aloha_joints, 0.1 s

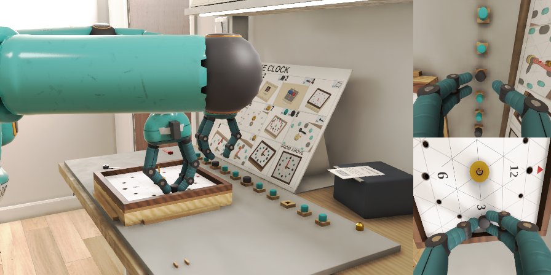R joints 105 55 -71 119 86 -89 88, 438 -81 60, 7 0 -100, 100 -1 7, 9, tips 0 -13 145, 12 14 146, -12 13 146. L joints 119 36 -93 49 -72 85 36, 646 110 55, -7 0 -100, 100 -1 -7, 30, tips 0 24 146, 12 -23 146, -12 -23 146. Torso joints 379. Base. Camera 121 -825 337, 46 86 -22, 88 -47 -1
[2.071, 0.634, -1.615, 0.857, -1.257, 1.477, 0.626, 0.24, 0.000, 0.024, 0.146, 0.012, -0.023, 0.146, -0.012, -0.023, 0.146, 1.838, 0.956, -1.237, 2.070, 1.493, -1.558, 1.532, 0.07, 0.000, -0.013, 0.145, 0.012, 0.014, 0.146, -0.012, 0.013, 0.146, 0.379, 0.000, 0.000, 0.000]

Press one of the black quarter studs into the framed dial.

[2.071, 0.634, -1.615, 0.857, -1.256, 1.477, 0.626, 0.24, 0.000, 0.024, 0.146, 0.012, -0.023, 0.146, -0.012, -0.023, 0.146, 1.835, 0.956, -1.237, 2.069, 1.490, -1.556, 1.530, 0.00, 0.000, -0.008, 0.143, 0.012, 0.009, 0.144, -0.012, 0.011, 0.145, 0.380, 0.000, 0.000, 0.000]
